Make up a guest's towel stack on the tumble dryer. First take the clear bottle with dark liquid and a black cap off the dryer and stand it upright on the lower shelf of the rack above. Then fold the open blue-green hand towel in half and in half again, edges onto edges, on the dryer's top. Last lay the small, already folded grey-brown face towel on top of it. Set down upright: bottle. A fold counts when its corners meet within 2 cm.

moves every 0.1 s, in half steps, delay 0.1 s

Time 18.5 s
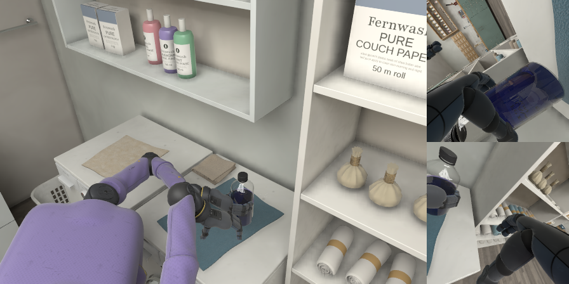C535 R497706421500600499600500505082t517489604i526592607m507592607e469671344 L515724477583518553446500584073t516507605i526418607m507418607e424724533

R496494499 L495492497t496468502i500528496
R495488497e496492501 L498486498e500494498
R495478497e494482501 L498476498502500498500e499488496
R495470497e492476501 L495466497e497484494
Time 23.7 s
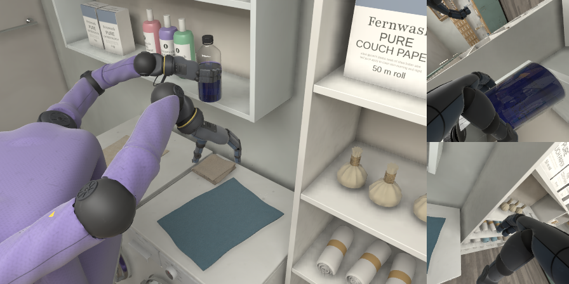C535 R497636421500600499600501505082t517489604i526592607m507592607e453601347 L492619519574518565434500575072t516507605i526419607m507419607e385636540

L537506569500496498500
L537506569500494498500
L537506569
L535504567502496500500
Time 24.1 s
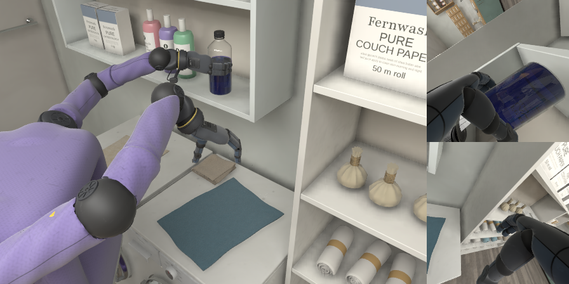C535 R497636421500600499600501505082t517489604i526592607m507592607e453601347 L501622536572518567432501573072t516507605i526419607m507419607e387638539

L535506567502496500500
L534504563500496500500
L520500537
hold
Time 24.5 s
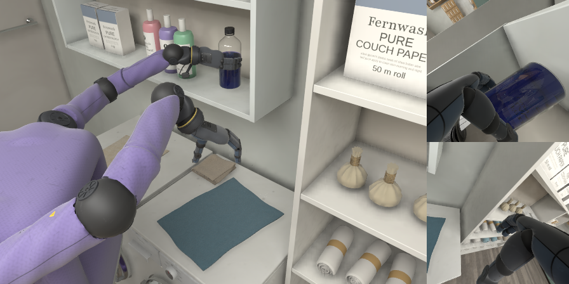C535 R497636421500600499600501505082t517489604i526592607m507592607e453601346 L509624551570518569430500571072t516507605i526419607m507419607e395643538

hold
L493492495
hold
hold
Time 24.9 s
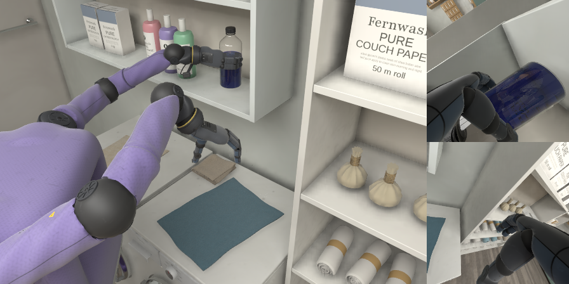C535 R496636421500600499600500505082t517489604i526592607m507592607e453601346 L509624551570518569430500571072t516507605i526419607m507419607e396643538

L497502496
L495508495
L495512495
L495514495
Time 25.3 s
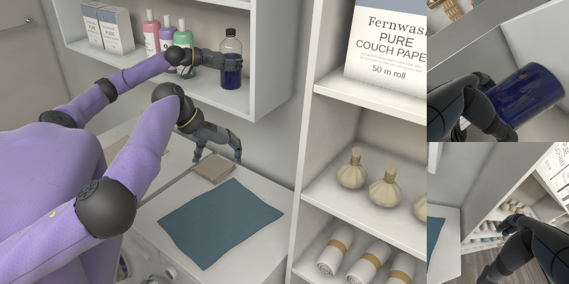C535 R497636421499600499600501505082t517489604i526592607m507592607e453601346 L510626551570518569430500571072t516507605i526419607m507419607e395643538

L495514497
L495512497
hold
hold
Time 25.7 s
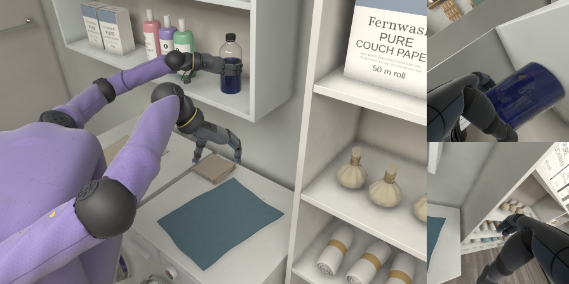C535 R497636421500600499600501505082t517489604i526592607m507592607e453601346 L509630551570518569430500571072t516507605i526419607m507419607e393643538

L497496496
hold
hold
hold
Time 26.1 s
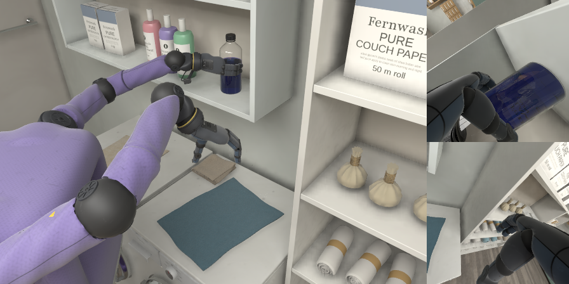C535 R497636421500600499600501505082t517489604i526592607m507592607e453601346 L509630551570518569430500571072t516507605i526419607m507419607e393643538

L497498496t499485503i500514500m500508501
Lt501500500i500501500m500501500
Lt500502499i500498500m500498500
Lt500504498i500496500m500496500
Lt499507496i500484496m500484496
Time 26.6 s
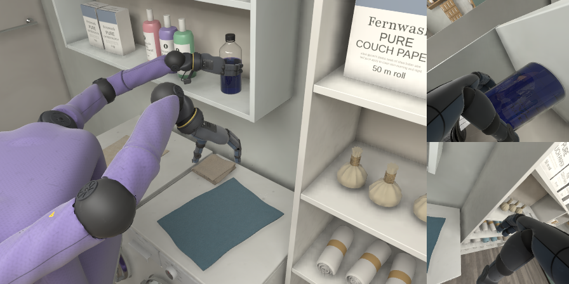C535 R497636421500600499600500505082t517489604i526592607m507592607e453601347 L509630551570518569430500571076t517510604i526418607m507418607e393643538

Lt499517489i500480493m500479493
Lt499514492i500484494m500484494
Lt500506496
L495496497t501498502i500498499m500498499
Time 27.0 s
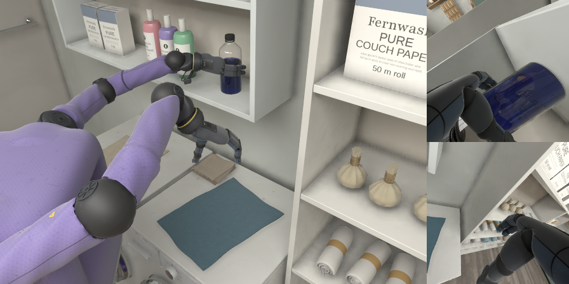C535 R497636421500600499600501505082t517489604i526592607m507592607e453601347 L510630551570518569430500571083t516523597i526400602m507400602e394643538

Lt501496503
hold
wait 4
L497496494
hold
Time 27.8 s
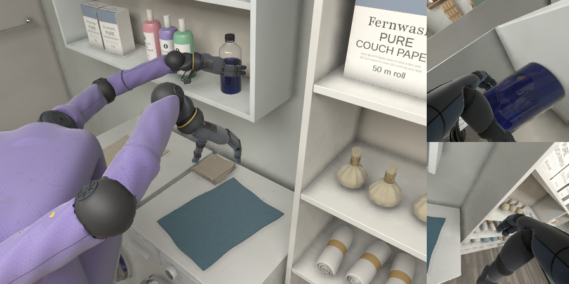C535 R497636421500600499600501505082t517489604i526592607m507592607e453601347 L509630551570518569430500571083t517521599i526398601m507398601e393643538

hold
hold
L471496470t500492505i500513506m500513506
L445494444t500489506
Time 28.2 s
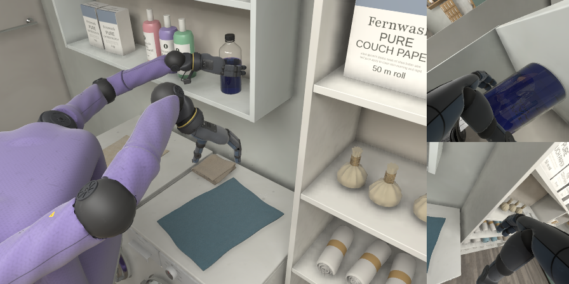C535 R497636421500600499600501505082t517489604i526592607m507592607e453601347 L509631550570518569430500571083t517521599i526398601m507398601e393643538

L433492436i500512505m500512505
L435494435t500487503i500510501m500510501
L439502435498498500500t500487502i500512500m500512500
L441512434494498503500t500491501i500512500m500512500
